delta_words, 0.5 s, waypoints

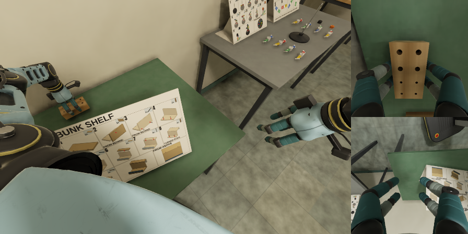R 262 365 207, -25 91 34, -81 0 -59, 40, tips 19 -28 131, 19 28 131, -19 28 131, -19 -28 131. L -515 627 476, 0 100 0, 62 0 -79, 52, tips 19 34 130, 19 -35 131, -19 -35 131, -19 34 131. Base. Head 27 56. Camera 669, 0 83 55, 100 0 0

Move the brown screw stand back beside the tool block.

R near 1 close 1t500500500i500500500m500500500r500500500 L down 9 away 1 tipaway 0 close 15t500472492i500546481m500545481r500456481 B500500500
